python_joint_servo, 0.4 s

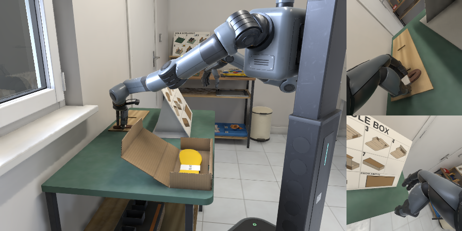R joints 10 29 -30 129 7 -92 43, 501 -145 205, -1 0 -100, 100 0 -1, 60, tips 16 8 124, 27 85 125, 6 85 125, -16 85 121. L joints 44 33 -35 44 74 -45 -44, 710 307 25, 5 5 -100, -78 62 -1, 27, tips 17 -24 124, 25 -69 125, 6 -68 125, -14 -68 121. Torso joints 707. Base. Camera -452 1051 489, 69 -66 -29, -69 -72 -1
right.servo_j([0.183, 0.506, -0.531, 2.246, 0.127, -1.607, 0.754])
right.gripper.move(0.060)
right.move_thumb(0.016, 0.008, 0.124)
right.move_index(0.027, 0.085, 0.125)
right.move_middle(0.006, 0.085, 0.125)
right.move_ring(-0.016, 0.085, 0.121)
left.servo_j([0.771, 0.575, -0.604, 0.765, 1.291, -0.779, -0.766])
left.gripper.move(0.027)
left.move_thumb(0.017, -0.024, 0.124)
left.move_index(0.025, -0.069, 0.125)
left.move_middle(0.006, -0.068, 0.125)
left.move_ring(-0.014, -0.068, 0.121)
torso.move(0.707)
base.move(0.000, 0.000, 0.000)

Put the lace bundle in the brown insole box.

right.move_thumb(0.016, 0.008, 0.123)
right.move_ring(-0.016, 0.086, 0.121)
left.servo_j([0.771, 0.574, -0.605, 0.764, 1.290, -0.779, -0.766])
left.gripper.move(0.011)
left.move_thumb(0.018, -0.037, 0.120)
left.move_index(0.025, -0.063, 0.123)
left.move_middle(0.006, -0.066, 0.123)
left.move_ring(-0.014, -0.064, 0.121)
